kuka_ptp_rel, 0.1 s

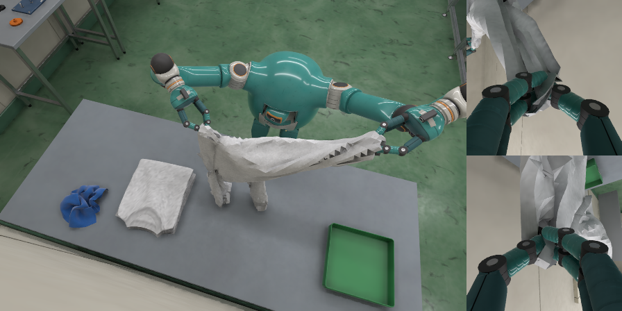R joints 104 84 -24 89 -63 81 82, 525 -230 507, 50 70 -51, -81 58 0, 0, tips 0 -7 146, 12 5 147, -12 6 147. L joints 139 73 -39 55 -70 93 75, 545 255 658, 57 -71 -41, 78 62 0, 0, tips 0 5 146, 12 -4 147, -12 -5 147. Torso joints 408. Base. Camera 961 -3 1218, -45 -13 -88, -28 96 1

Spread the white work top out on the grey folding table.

R: PTP_REL {A1 4.21, A2 -1.55, A3 -0.97, A4 -4.56, A5 -0.97, A6 3.41, A7 -0.88}
L: PTP_REL {A1 -0.12, A2 0.19, A3 -0.17, A4 -0.45, A5 0.28, A6 1.29, A7 -0.84}
